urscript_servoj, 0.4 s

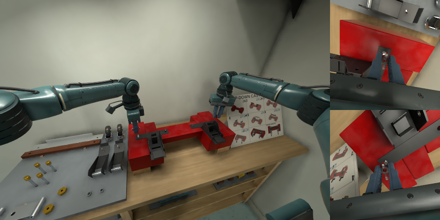R joints 103 56 -105 67 98 -89 -149, 536 -443 180, 2 1 -100, 36 93 1, 15. L joints 103 5 -105 63 108 -84 148, 540 2 179, 0 1 -100, 100 5 0, 15. Torso joints 435. Base. Head -15 31. Camera 116 -24 526, 83 -23 -52, -27 -96 0
servoj([1.8010, 0.9833, -1.8276, 1.1711, 1.7173, -1.5451, -2.6038]) # right
rq_move(220) # right
servoj([1.7935, 0.0824, -1.8337, 1.0929, 1.8774, -1.4705, 2.5834]) # left
rq_move(220) # left
set_torso([0.435])
set_base([0.000, 0.000, 0.0000])
set_head([-0.2694, 0.5415])

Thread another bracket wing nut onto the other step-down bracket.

servoj([1.8030, 0.9871, -1.8274, 1.1771, 1.7164, -1.5455, -2.6016]) # right
rq_move(255) # right
servoj([1.7958, 0.0844, -1.8335, 1.0992, 1.8772, -1.4699, 2.5875]) # left
rq_move(255) # left
set_base([0.004, 0.000, 0.0016])
